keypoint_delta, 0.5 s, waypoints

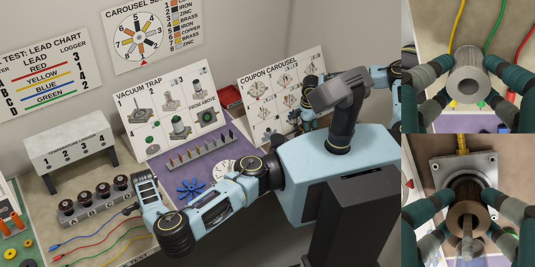R 353 1239 1215, 0 100 0, 40 0 -92, 24, tips 18 -20 131, 19 20 131, -19 21 132, -19 -21 131. L -232 1263 820, 1 100 0, -49 0 87, 26, tips 19 22 132, 19 -21 132, -19 -20 132, -19 20 132. Base. Camera 1315, -4 71 70, 100 5 0

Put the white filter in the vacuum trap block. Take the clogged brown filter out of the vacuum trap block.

R500462501508500483493500516t500508497i500487495m500486495r500513495 L508408505509501483491501517t500491498i500515495m500514495r500488496
